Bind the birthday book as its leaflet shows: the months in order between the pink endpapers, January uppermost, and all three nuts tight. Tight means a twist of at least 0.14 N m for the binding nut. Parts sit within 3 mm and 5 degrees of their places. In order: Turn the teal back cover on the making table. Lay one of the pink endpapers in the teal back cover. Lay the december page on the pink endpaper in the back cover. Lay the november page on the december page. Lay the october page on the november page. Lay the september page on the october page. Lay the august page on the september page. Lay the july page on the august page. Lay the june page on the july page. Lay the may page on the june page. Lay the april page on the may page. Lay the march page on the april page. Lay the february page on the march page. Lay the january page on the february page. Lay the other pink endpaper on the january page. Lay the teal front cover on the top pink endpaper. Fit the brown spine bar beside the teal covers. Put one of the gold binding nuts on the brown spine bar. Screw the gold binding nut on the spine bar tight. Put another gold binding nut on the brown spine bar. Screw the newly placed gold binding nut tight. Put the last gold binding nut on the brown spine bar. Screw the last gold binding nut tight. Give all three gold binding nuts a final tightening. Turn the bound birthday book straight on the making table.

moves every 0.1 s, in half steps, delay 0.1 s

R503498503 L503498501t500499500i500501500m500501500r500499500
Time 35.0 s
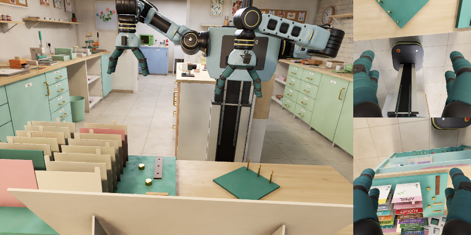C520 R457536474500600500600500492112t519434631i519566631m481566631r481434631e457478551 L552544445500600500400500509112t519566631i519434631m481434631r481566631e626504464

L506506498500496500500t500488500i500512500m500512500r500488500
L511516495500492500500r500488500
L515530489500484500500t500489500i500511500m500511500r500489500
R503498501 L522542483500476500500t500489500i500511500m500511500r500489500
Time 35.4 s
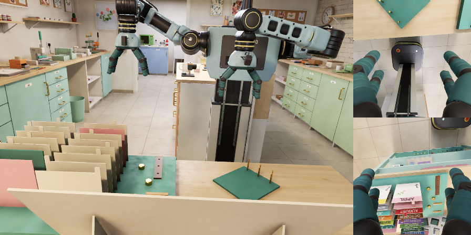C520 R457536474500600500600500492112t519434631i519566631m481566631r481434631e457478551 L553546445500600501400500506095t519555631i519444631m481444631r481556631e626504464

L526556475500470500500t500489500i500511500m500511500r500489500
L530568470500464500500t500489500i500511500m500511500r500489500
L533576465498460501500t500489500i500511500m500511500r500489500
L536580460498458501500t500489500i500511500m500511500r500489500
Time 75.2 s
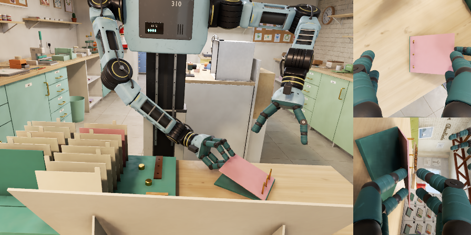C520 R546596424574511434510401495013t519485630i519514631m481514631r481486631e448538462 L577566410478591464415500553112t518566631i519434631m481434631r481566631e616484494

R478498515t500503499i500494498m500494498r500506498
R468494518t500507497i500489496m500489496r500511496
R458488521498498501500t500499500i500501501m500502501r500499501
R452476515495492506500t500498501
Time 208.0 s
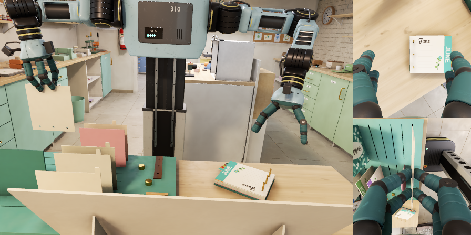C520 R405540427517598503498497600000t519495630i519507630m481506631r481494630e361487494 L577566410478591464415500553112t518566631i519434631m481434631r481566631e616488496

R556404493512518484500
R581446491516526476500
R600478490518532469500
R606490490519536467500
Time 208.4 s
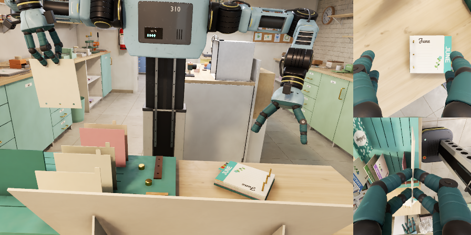C520 R412523426524597506506492600000t519495630i519507630m481506631r481494630e362484488 L577566410478591464415500553112t518566631i519434631m481434631r481566631e616488496

R607494494519536467500t500521487r500530477e508482464
R608496496519538467500
R608500498517538467500
R608504498516538466500
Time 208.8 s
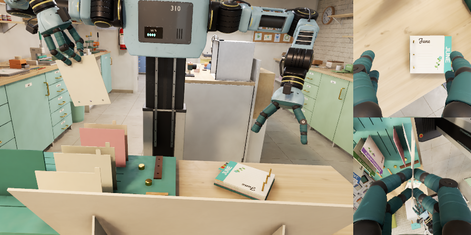C520 R430521425542590509524479595000t519495630i519507630m481506631r481495630e363481481 L577566410478591464415500553112t518566631i519434631m481434631r481566631e616487495

R608508498516538466500
R606512498518538465500
R607518500518538465500
R605522501516538466500e510502472
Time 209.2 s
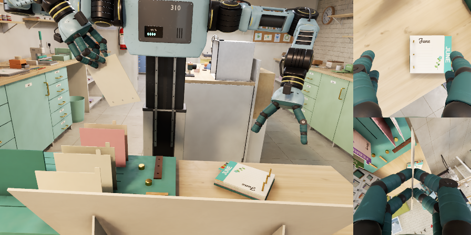C520 R449523424559580507538465585000t519495630i519507630m481506631r481495630e364481476 L577566410478591464415500553112t518566631i519434631m481434631r481566631e616487495

R604530503517538467500
R603536501517538467500
R601542500517538467500
R601544500516538466500
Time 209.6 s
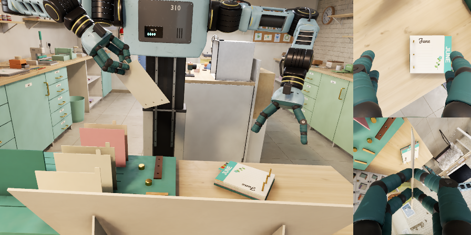C520 R466527424573568500547449572000t519496630i519507630m481506631r481495630e366481470 L577566410478591464415500553112t518566631i519434631m481434631r481566631e616487495

R599548503516538466500e532510440
R594550506517538467500
R578546507514532472500
R561538514512522477500e539502444 Le499500498
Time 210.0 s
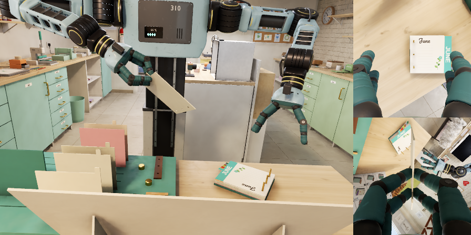C520 R483535423583554489550434555000t519496630i519507630m481506631r481495630e371483460 L577566410478591464415500553112t518566631i519434631m481434631r481566631e616487496

R549532516509516481500e520554471 Le499500496
R544530514507514483500t499520488i500468476
R545534509509520482500
R552544505511526480500
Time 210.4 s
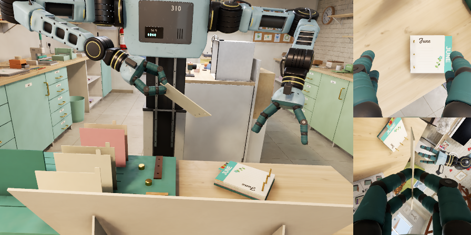C520 R493540425587546483548425546000t519496630i519507630m481506631r481495630e376489454 L577566410478591464415500553112t518566631i519434631m481434631r481566631e616487496

R558556505513530475500
R565568507514534471500
R571578512515538468500e580708624
R572586517517540467500e606698658
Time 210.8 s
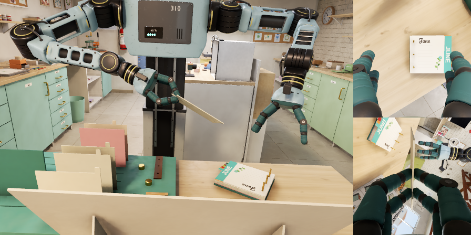C520 R504548425589536474544417534000t518496630i519507630m481506631r481495630e381517460 L577566410478591464415500553112t518566631i519434631m481434631r481566631e616487496

R571590520518542469500e627668678
R573594519518542469500e646632685
R575594519520542469500
R577594520520540469500
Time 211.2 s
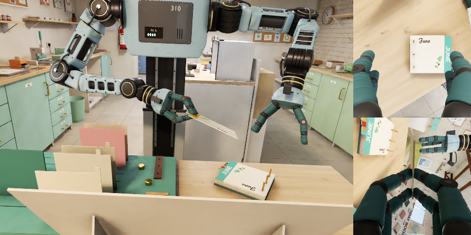C520 R516562427588524459533407517000t518496630i519507630m481506631r481495630e399546484 L577566410478591464415500553112t518566631i519434631m481434631r481566631e616487496

R580592521518540469500
R587584511517536474500
R591572497514530477500e640504526
R590554480512522484500
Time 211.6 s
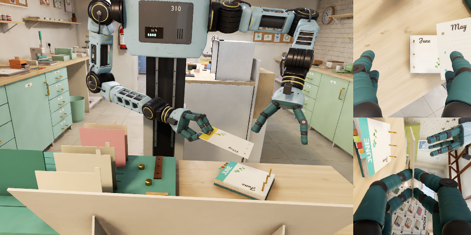C520 R530577429580514442518402502000t518496630i519507630m481506631r481495630e424553504 L577566410478591464415500553112t518566631i519434631m481434631r481566631e616487495

R578540469507514489500e588496447
R556536472505508496500
R532536482
R515532493e515498462
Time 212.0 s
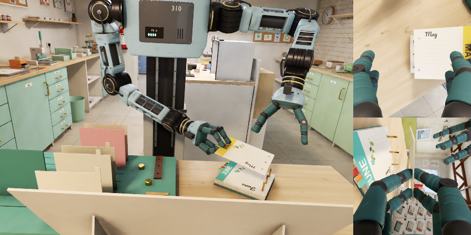C520 R542584425576510435510401496000t518496630i519507630m481506631r481495630e440553499 L577566410478591464415500553112t518566631i519434631m481434631r481566631e616487495

R504524501
hold
hold
hold
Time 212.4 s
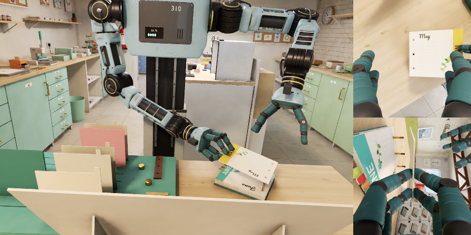C520 R545589424575511435510401495000t518496630i519507630m481506631r481495630e442553494 L577566410478591464415500553112t518566631i519434631m481434631r481566631e616487495

Rt501520489i500467476r500530478
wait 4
R496498501
hold
hold
hold
R497504503
R495508506
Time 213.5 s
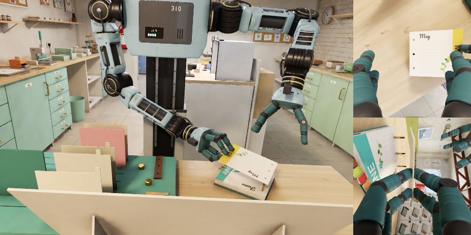C520 R545590424575511435511401495000t519495630i519507630m481506631r481495630e442553494 L577566410478591464415500553112t518566631i519434631m481434631r481566631e616487495

R495512506
R497510503
R499506503
hold
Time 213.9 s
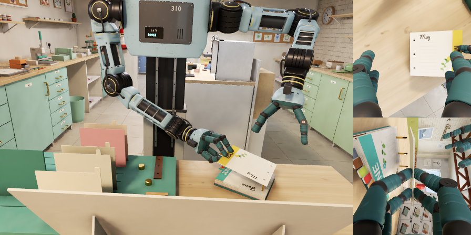C520 R545591424575511435510401495000t519495630i519507630m481506631r481495630e442553493 L577566410478591464415500553112t518566631i519434631m481434631r481566631e616487495

hold
hold
R499500503
R499502503498502501500
R499504503
